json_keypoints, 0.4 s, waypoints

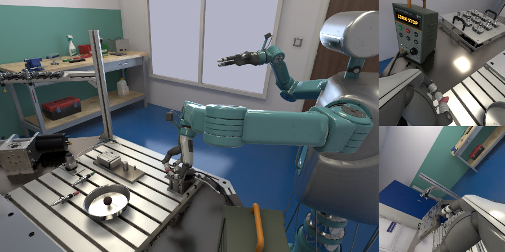R 504 -59 1269, 15 99 5, 94 -13 -32, 96, tips 15 -12 123, 21 106 124, 4 106 125. L 510 390 959, 51 49 -71, 86 -26 45, 0, tips 19 -38 106, 18 -58 107, 6 -45 62. Camera 121 870 1432, 48 -76 -44, -84 -54 2
{"right": {"points": [485.6, -177.3, 1263.5, 449.2, -51.5, 1288.1, 558.0, -66.1, 1250.6], "thumb": [15.0, -12.0, 123.1], "index": [21.2, 105.6, 124.3], "middle": [4.0, 106.3, 125.3]}, "left": {"points": [448.2, 331.3, 1043.3, 518.5, 387.2, 963.1, 501.4, 392.4, 954.2], "thumb": [18.8, -37.7, 105.9], "index": [18.4, -58.2, 107.3], "middle": [6.3, -45.3, 62.3]}}

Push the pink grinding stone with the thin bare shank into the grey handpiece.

{"right": {"points": [485.9, -177.7, 1263.5, 449.4, -51.9, 1288.2, 558.2, -66.5, 1250.6]}, "left": {"points": [449.4, 333.5, 1046.8, 520.0, 389.4, 966.9, 502.4, 394.8, 957.8], "thumb": [19.8, -48.1, 100.4], "index": [20.5, -47.6, 101.1], "middle": [6.3, -45.3, 62.2]}}
